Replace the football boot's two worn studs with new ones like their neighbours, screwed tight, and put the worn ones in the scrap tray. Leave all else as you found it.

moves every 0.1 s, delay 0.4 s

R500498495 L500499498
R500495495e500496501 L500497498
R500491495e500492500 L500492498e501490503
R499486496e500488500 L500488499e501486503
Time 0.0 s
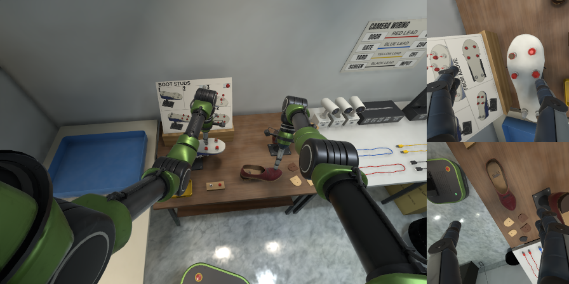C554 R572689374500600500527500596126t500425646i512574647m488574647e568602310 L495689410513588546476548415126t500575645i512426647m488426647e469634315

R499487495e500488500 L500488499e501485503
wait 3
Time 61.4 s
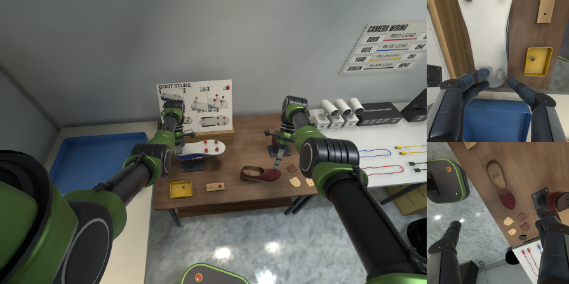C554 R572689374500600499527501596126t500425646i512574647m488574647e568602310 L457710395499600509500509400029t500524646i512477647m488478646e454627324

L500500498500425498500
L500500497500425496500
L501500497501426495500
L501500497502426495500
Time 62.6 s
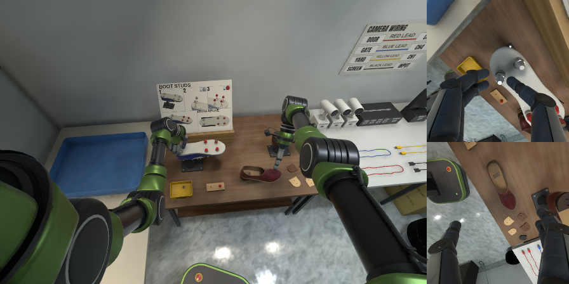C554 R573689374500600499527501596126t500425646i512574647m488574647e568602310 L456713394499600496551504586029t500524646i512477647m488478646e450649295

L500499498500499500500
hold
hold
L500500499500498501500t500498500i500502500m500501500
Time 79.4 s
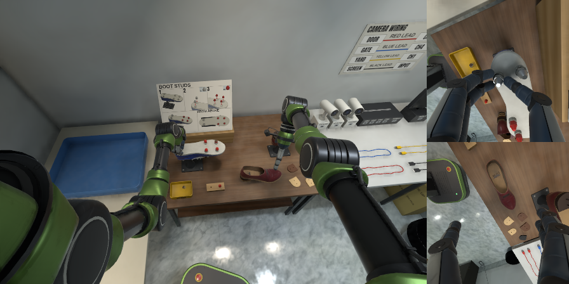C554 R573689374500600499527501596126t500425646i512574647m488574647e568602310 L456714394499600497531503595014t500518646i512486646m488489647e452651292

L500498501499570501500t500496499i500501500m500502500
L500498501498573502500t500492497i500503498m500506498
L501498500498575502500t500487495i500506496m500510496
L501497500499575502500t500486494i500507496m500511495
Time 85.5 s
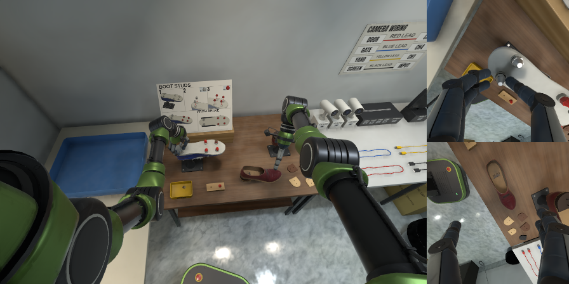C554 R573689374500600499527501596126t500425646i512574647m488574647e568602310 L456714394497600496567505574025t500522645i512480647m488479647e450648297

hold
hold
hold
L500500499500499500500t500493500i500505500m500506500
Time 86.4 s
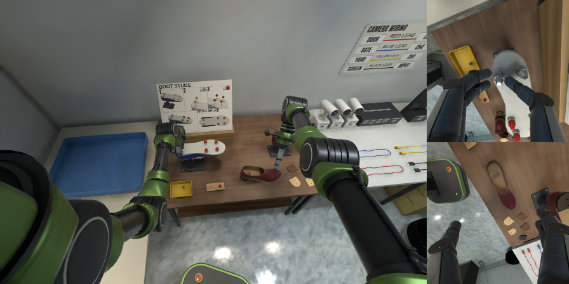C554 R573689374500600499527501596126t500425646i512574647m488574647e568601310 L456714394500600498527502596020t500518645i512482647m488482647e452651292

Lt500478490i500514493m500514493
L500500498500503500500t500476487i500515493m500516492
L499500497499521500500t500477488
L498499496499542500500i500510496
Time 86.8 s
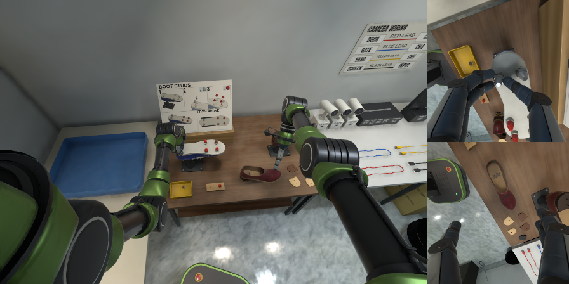C554 R573689374500600499527501596126t500425646i512574647m488574647e568602310 L456714394499600498525503597012t500517645i512487646m488488646e452651292

L498499496499559500500t500477488i500511495m500515493
L498499497499568501500
L499500497499572502500m500514494
L499500497499573502500
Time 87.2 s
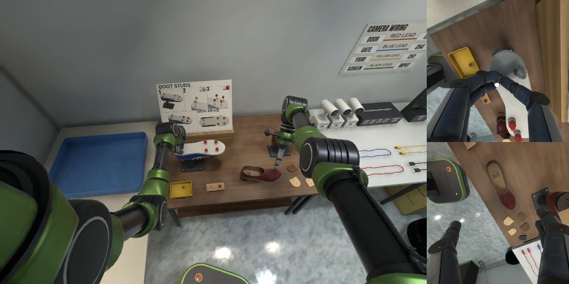C554 R572689374500600499527501596126t500425646i512574647m488574647e568602310 L456714394499600497536503593003t500513644i512494643m488491644e452650292

L499500497499573502500
L498500498499573502500
L498500498499573502500t500478489i500509496m500513494
L498500498499573501500
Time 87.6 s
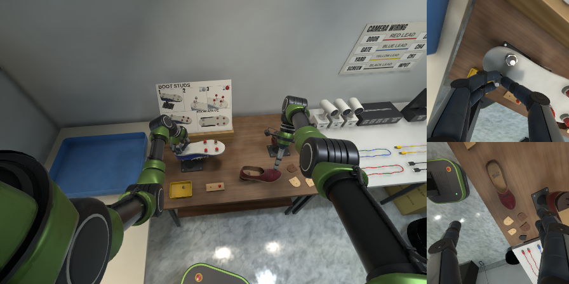C554 R572689374500600499527501596126t500425646i512574647m488574647e567602310 L456714394494600498589506545003t500513644i512494643m488492644e449647300

L498500498499573500500
L497500498499573500500
L497500499499573500500
L497500499498573500500
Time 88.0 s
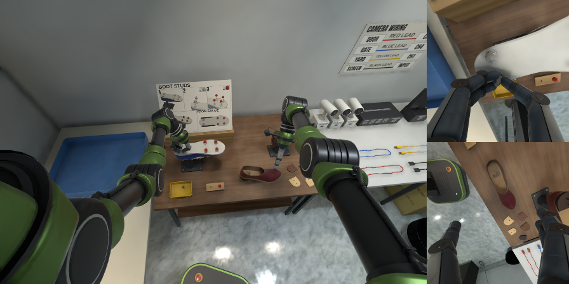C554 R572689374500600500527500596126t500425646i512574647m488574647e567602310 L456714395491600504593510466003t500513644i512495643m488492644e448638313

L497500499498573500500
L498499500499573501500
L498499500500573501500
L498499500500573501500
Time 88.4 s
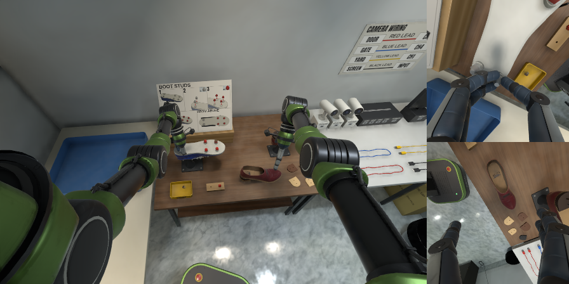C554 R572689374500600500527500596126t500425646i512574647m488574647e567602311 L457715395496600509539510409003t500513644i512495642m488492644e451628324

L499499500500573501500
L499499500500572501500
L500500500500565501500
L500500500500554502500
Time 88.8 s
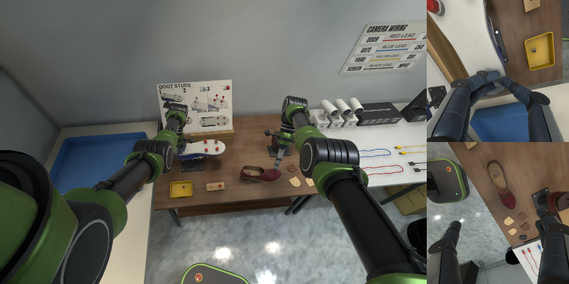C554 R572689374500600500527500596126t500425646i512574647m488574647e568602311 L457715395503600509470509405003t500513644i512495643m488492644e455625327

L501500500500536502500t500480490m500512494
hold
Lt500481491m500512495
hold
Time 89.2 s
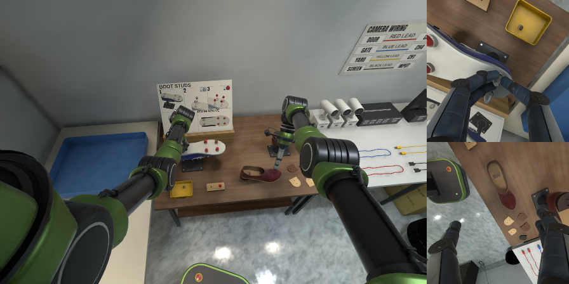C554 R573689374500600499527501596126t500425646i512574647m488574647e568601311 L457714395509600504412510454003t500512644i512494643m488492644e459634317

Li500509496m500511495
Lt500482491
L502500499500506500500
L502500499500515500500
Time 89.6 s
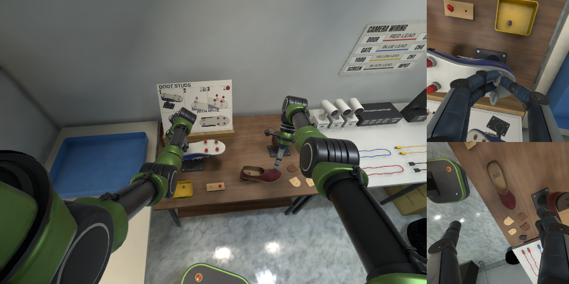C554 R573689374500600499527501596126t500425646i512574647m488574647e568601311 L456714395508600501402508483003t500512644i512493643m488491644e459638313

L502500499500524501500
L502501499501529501500
L502501499501532502500
L503501498501533502500i500514493
L503501498500529502500t500482492i500517492m500511495
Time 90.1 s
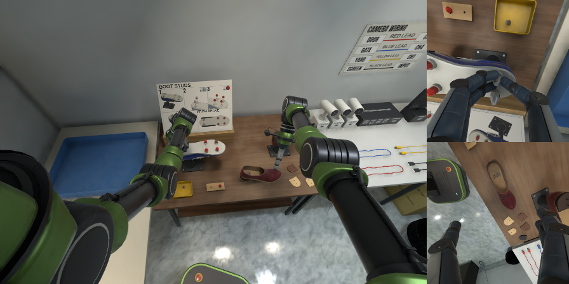C554 R573689374500600499527501596126t500425646i512574647m488574647e568601310 L456714394508600501401508489003t500512644i512493643m488492644e459638312

L503502497500520501500t500487495i500515493m500506497
Lt500491497i500512494m500501499
Lt500495499i500510496m500497501
Lt500499501i500507497m500493502
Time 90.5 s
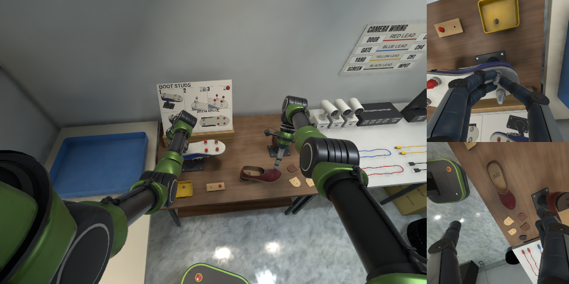C554 R573689374500600499527501596126t500425646i512574647m488574647e568602310 L456714395506600499402506521002t500510642i512490644m488493644e459642307

Lt500501502i500504499m500491503
Lt500501501i500503499m500493502
Lt500499500i500501500m500498501
Lt500499499i500499500m500502500
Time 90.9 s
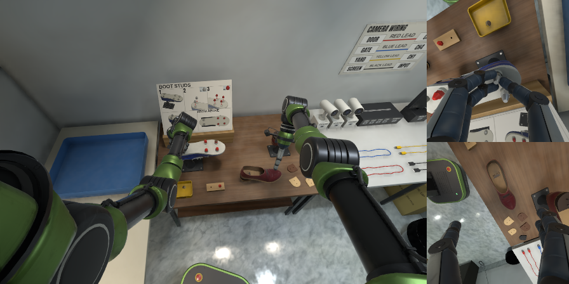C554 R573689374500600499527501596126t500425646i512574647m488574647e568602310 L456714395505600498407505537001t500511643i512490644m488495643e459644304

L501503497t500501499i500497500m500502499
Lt500502499i500496500m500499499
Lt500504500i500495501m500497500
Lt500509501i500491501m500488501
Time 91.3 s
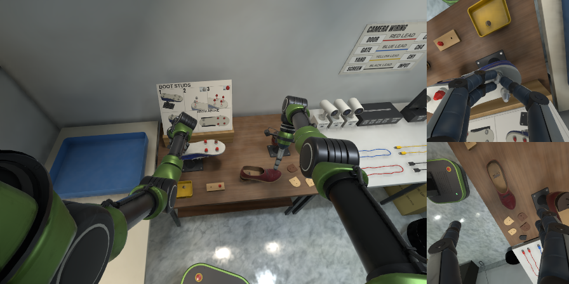C554 R573689374500600499527500596126t500425646i512574647m488574647e568602311 L456714395505600498407505537004t500512644i512490644m488492644e459644304

Lt500512502i500492501m500484502
Lt500510502i500494501m500488502
Lt500503501i500497501m500495501
Lt500499501i500498501m500499501
L500498499
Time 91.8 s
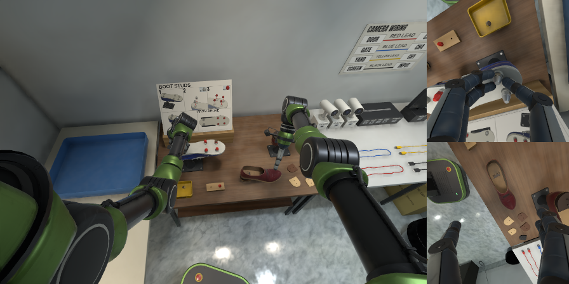C554 R573689374500600499527501596126t500425646i512574647m488574647e568602310 L456714395505600498407505537014t500517643i512484645m488488644e459644304

L500496499
hold
L500498499
hold
hold
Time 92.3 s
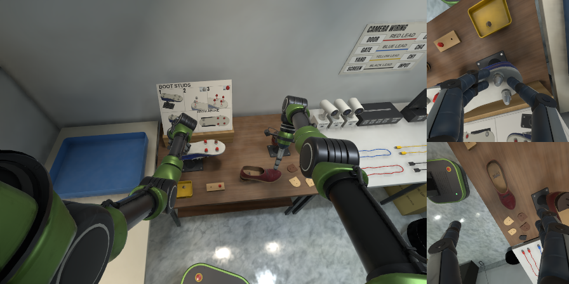C554 R573689374500600499527501596126t500425646i512574647m488574647e568602310 L457715395505600498407506538029t500524646i512478646m488477646e459644304

hold
R500496495 L500497498
R500490495e500494499 L500491498e501490503
R500483496e500486500 L500484498e501482503
R500479496e500479500 L500480499e501477504
R500482495e500482501 L500483499e501480504
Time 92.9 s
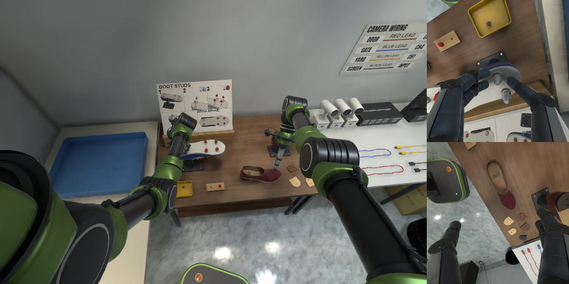C554 R573689374500600499527501596126t500425646i512574647m488574647e568602310 L456714395505600498407506538029t500524646i512478646m488477647e459644304

Re500488500
hold
hold
hold
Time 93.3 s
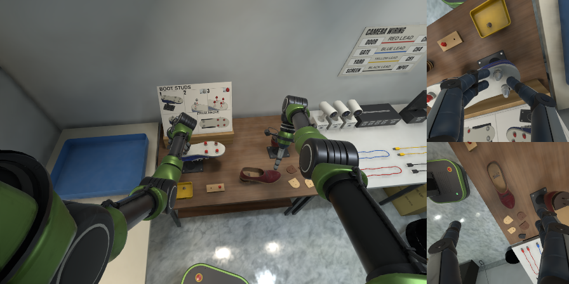C554 R573689374500600499527501596126t500425646i512574647m488574647e568602310 L456714394505600498407506538029t500524646i512478646m488477647e458644303

L506489496t500498499i500501500m500501500
L515481493500503500500t500493498i500504499m500505499
L534482487500510501500t500497500i500501500m500502500
L552489482501519501500t500494498i500505499m500505499
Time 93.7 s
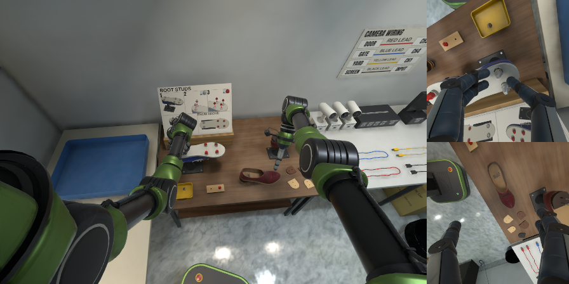C554 R573689374500600499527501596126t500425646i512574647m488574647e568602310 L456714395505600498407506538029t500524646i512478646m488477647e459644304

L565496477501527501500t500502501i500499501m500499501
R500498495 L570499476501531501500t500503501
L566501477500531500500
L559502479500527500500i500499500m500499500
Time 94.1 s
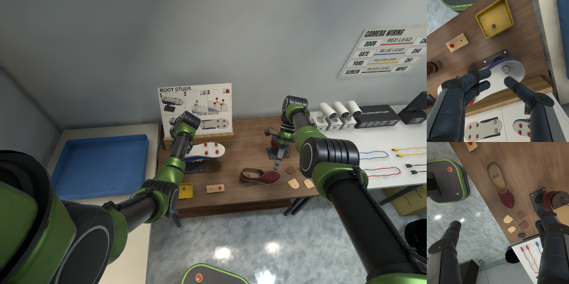C554 R573689374500600499527501596126t500425646i512574647m488574647e568602310 L463710393505600498410505543022t500519645i512480646m488480646e460645302

L547503483500521500500
L536504487500515500500
L522503492
L511502495500504499500
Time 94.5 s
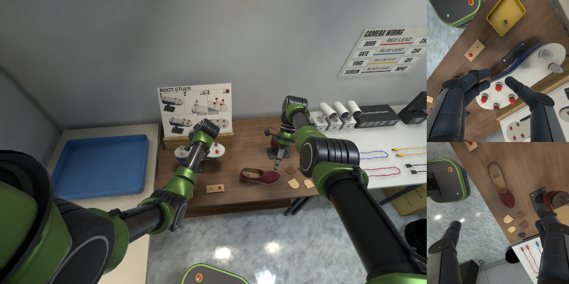C554 R572689374500600499527501596126t500425646i512574647m488574647e568601310 L484710386502600497429504570025t500521645i512480647m488480647e465648294

hold
hold
hold
hold
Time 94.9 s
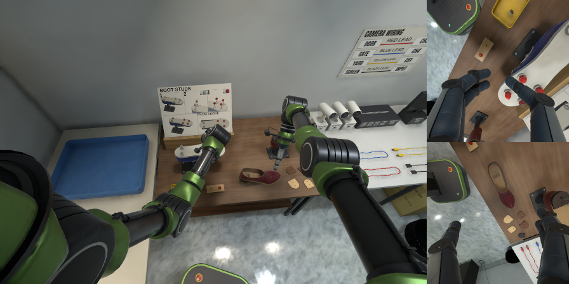C554 R572689374500600499527501596126t500425646i512574647m488574647e568601310 L496711383501600497441503581025t500522646i512479647m488479647e469649291

hold
hold
L499499499
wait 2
L499499499 B503500500
B510500500
B521499500
B531499500
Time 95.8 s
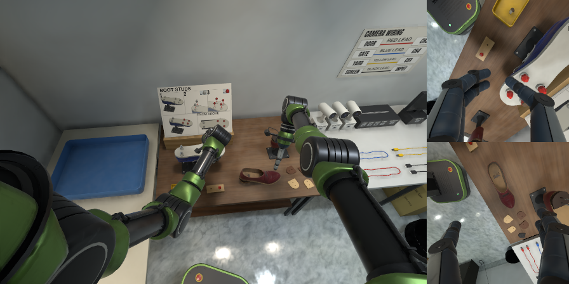C554 R572689374500600499527501596126t500425646i512574647m488574647e568601310 L496711382502600497442504581025t500522646i512479647m488479647e469649291

B537499500
B540499500
B540499500
B536499500
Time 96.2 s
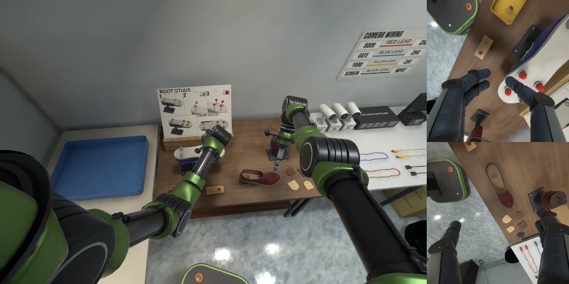C553 R573688375500600500527500596126t500425646i512574647m488574647e569601313 L497710384502600497442504581025t500522646i512479647m488479647e470649294

B528499500
B518499500
hold
hold
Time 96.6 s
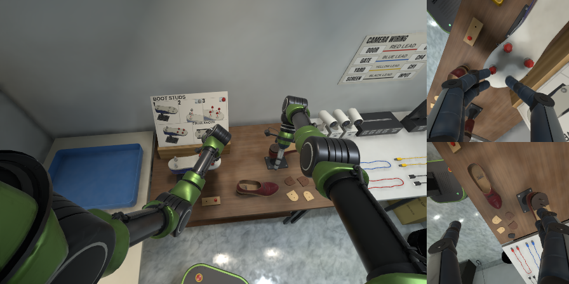C554 R572689373500600499527501596126t500425646i512574647m488574647e567601309 L496711382502600496442504581025t500522646i512479647m488479647e469649290

hold
hold
hold
hold
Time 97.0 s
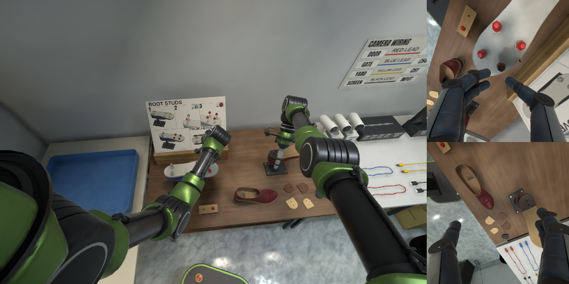C554 R572689373500600499527501596126t500425646i512574647m488574647e567601308 L496711381502600497442504581025t500522646i512479647m488479647e468650288

hold
hold
hold
hold
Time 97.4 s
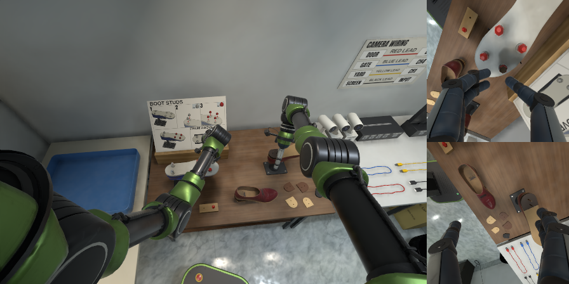C554 R573688374500600500527500596126t500425646i512574647m488574647e568601312 L496711383502600497442504581025t500522646i512479647m488479647e469649292

hold
hold
hold
hold
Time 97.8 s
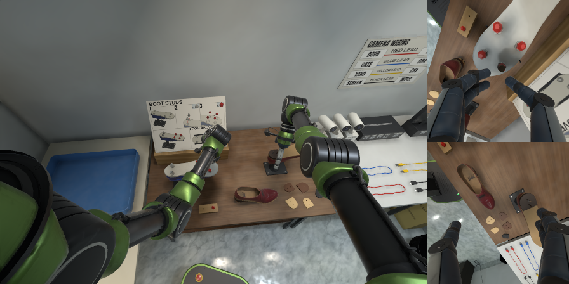C554 R572689374500600499527501596126t500425646i512574647m488574647e568601310 L496711382502600497442504581025t500522646i512479647m488479647e469649290

hold
hold
hold
hold
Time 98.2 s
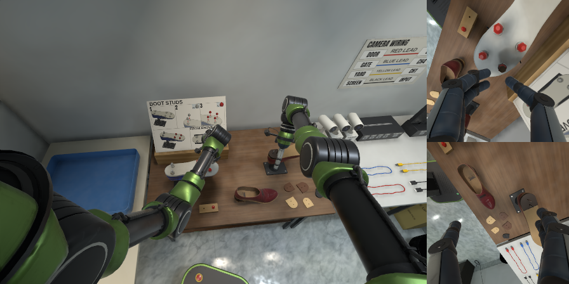C554 R573689374500600499527501596126t500425646i512574647m488574647e568601311 L496711383502600497442504581025t500522646i512479647m488479647e469649291

hold
L496510498
L492520498501501501500
L492526498
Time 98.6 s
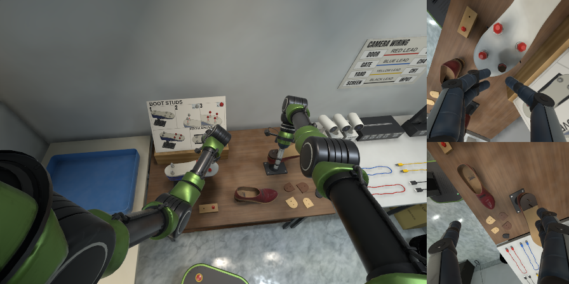C554 R572689374500600499527501596126t500425646i512574647m488574647e568601310 L496711382502600497442504581025t500522646i512479647m488479647e469649291

L495523499
L498515499501500500500
hold
hold
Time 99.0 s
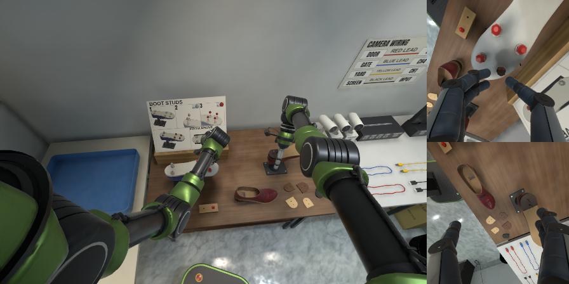C554 R572689374500600499527501596126t500425646i512574647m488574647e568601310 L495715382502600497442503581025t500522646i512479647m488479647e468650291

hold
hold
L499500499t500496500i500504500m500505500
Lt500495500i500505500
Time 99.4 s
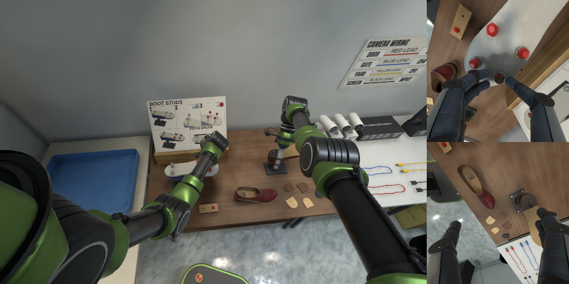C554 R572689374500600499527501596126t500425646i512574647m488574647e568601310 L494720382502600498442503582025t500522646i512479647m488479647e468650291

L499500499500499500500t500495500i500505500m500506500
Li500505500m500506500
L499500499t500501500i500505500
Lt500492497i500505498m500505498
Lt500483492i500511495m500511495
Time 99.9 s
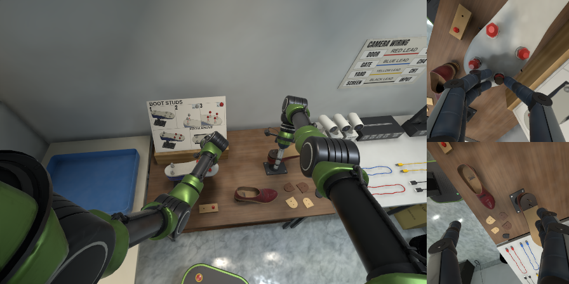C554 R572689374500600499527501596126t500425646i512574647m488574647e568601310 L494720382502600498442503582018t500518646i512483647m488483647e468650291

L500499499500498500500t500478489i500513493m500514493
L501499498500487499500t500479490i500511495
L501499497499473499500t500479490m500515493
L501498497499463499500t500479489i500509496m500516492
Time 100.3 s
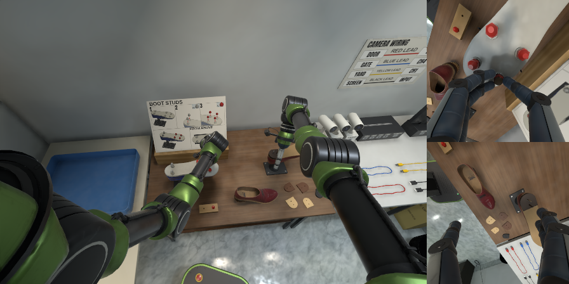C554 R572689374500600499527501596126t500425646i512574647m488574647e568601310 L493720382502600498442503581010t500516645i512489646m488489646e468650291

L501498497499457499500
L502499497500447499500
L502499497500437499500i500507497
L502499498500429500500
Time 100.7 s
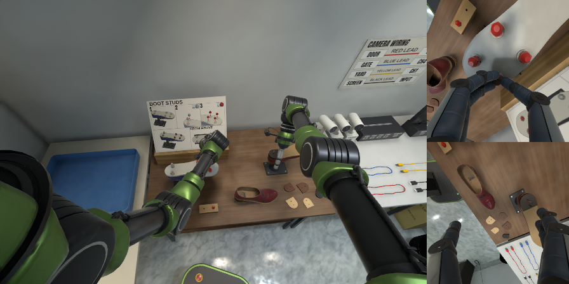C554 R573689374500600499527501596126t500425646i512574647m488574647e568601310 L493721382503600498432503574004t500513644i512494643m488490645e469649292

L502499498499425500500
L502498498499424500500i500508496
L501498499499424501500t500479489m500518491
L501498499499424501500i500509496
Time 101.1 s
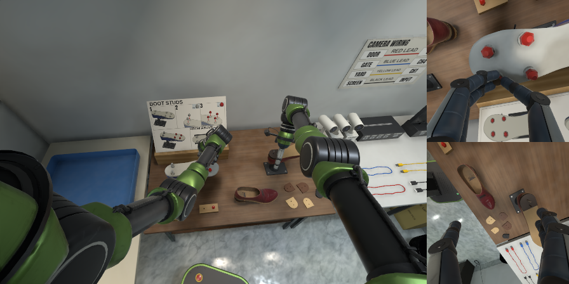C554 R573689374500600499527501596126t500425646i512574647m488574647e568601310 L494721382506600500402506518004t500513643i512494643m488490645e473643301

L501498499499424501500t500478489
L500498500499423500500
L500498500499423499500
L499498500499423499500
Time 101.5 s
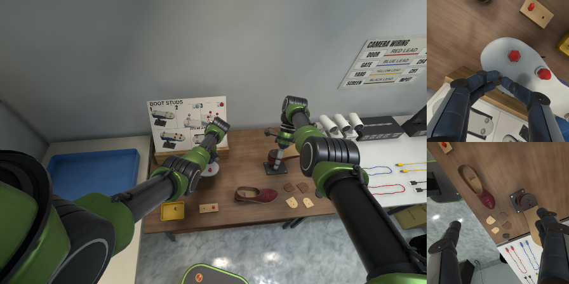C554 R573689374500600499527500596126t500425646i512574647m488574647e568601311 L494721383505600504421506438004t500513643i512494643m488489645e476633315

L498498500499424499500t500477488m500519490
L498498500500424499500
L497499500500424499500
L497499500500423498500
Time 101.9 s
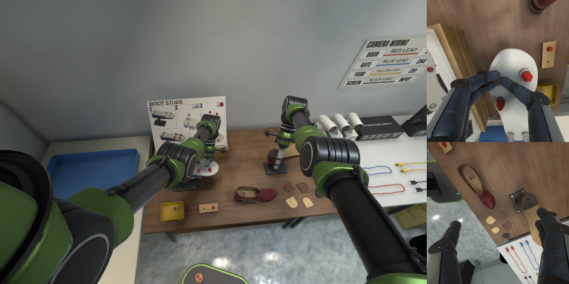C554 R573689374500600499527501596126t500425646i512574647m488574647e568601311 L494721383500600506495506400004t500513643i512494643m488490645e473626323

L497499499499423498500m500516492
L497499499499423497500
L497499498500424497500
L497499498500424497500
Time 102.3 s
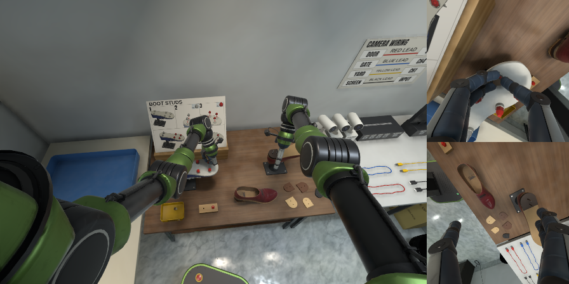C554 R572689374500600499527501596126t500425646i512574647m488574647e567601311 L494721383495600504571507430003t500513643i512494643m488491644e465636313

L497499497501428497500
L497499497501447497500
hold
hold
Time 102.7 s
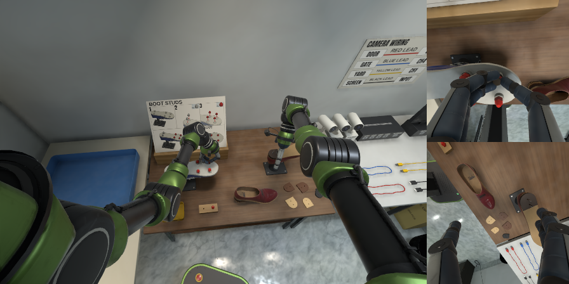C554 R572689374500600499527501596126t500425646i512574647m488574647e567601310 L493721383495600500600505497003t500513643i512494643m488491644e461646300

hold
L498499497500498500500t500478489i500508497
hold
hold
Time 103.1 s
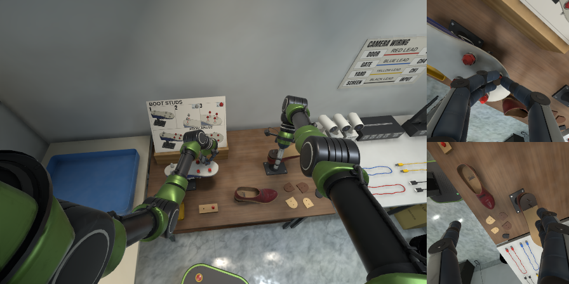C554 R572689374500600499527501596126t500425646i512574647m488574647e567601310 L493720383498600498581502558003t500513643i512494643m488491644e460651289

hold
Lt500489495i500504498m500508496
L498499496t500500499i500501500m500501500
Lt500501500i500498500m500498500
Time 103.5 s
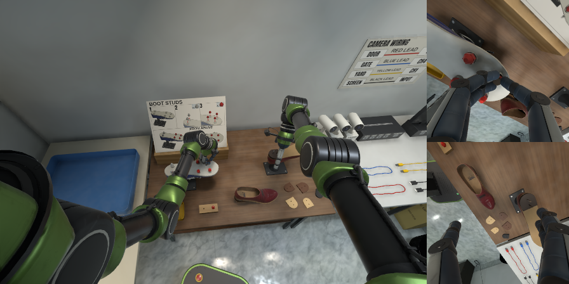C554 R572689374500600499527501596126t500425646i512574647m488574647e568601310 L493720383498600499580502560003t500513643i512494643m488491644e460651289

Lt500502500i500497500m500497500
Lt500502500i500495501m500496500
Lt500505500i500488502m500491501
Lt500507501i500484503m500491502
Lt500508501i500488502m500492501
